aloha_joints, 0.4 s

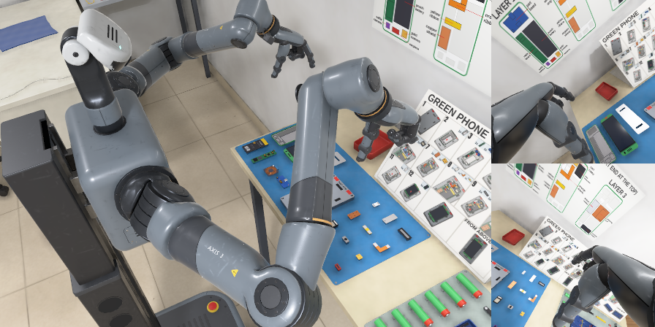R joints 47 82 -13 123 79 -92 47, 536 -284 385, 0 0 -100, 100 0 0, 69, tips 17 -13 122, 29 102 124, 6 44 76, -13 40 68. L joints 53 62 -30 122 58 -95 56, 578 184 309, 0 0 -100, -100 1 0, 69, tips 17 12 122, 29 -102 124, 6 -44 75, -13 -40 67. Torso joints 681. Base. Camera 71 -787 981, 23 69 -69, 91 -41 -11
[0.926, 1.079, -0.522, 2.123, 1.009, -1.664, 0.978, 0.72, 0.017, 0.012, 0.122, 0.029, -0.102, 0.124, 0.006, -0.044, 0.075, -0.013, -0.040, 0.067, 0.820, 1.439, -0.221, 2.140, 1.375, -1.611, 0.817, 0.72, 0.017, -0.013, 0.122, 0.029, 0.102, 0.124, 0.006, 0.044, 0.076, -0.013, 0.040, 0.068, 0.681, 0.000, 0.000, 0.000]

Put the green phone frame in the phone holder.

[0.764, 1.123, -0.455, 2.107, 1.086, -1.438, 0.659, 0.59, 0.017, 0.004, 0.123, 0.028, -0.093, 0.125, 0.006, -0.044, 0.075, -0.013, -0.040, 0.068, 0.589, 1.431, -0.087, 2.156, 1.449, -1.442, 0.518, 0.45, 0.017, 0.003, 0.123, 0.027, 0.079, 0.112, 0.006, 0.044, 0.075, -0.013, 0.040, 0.066, 0.681, 0.000, 0.000, 0.000]
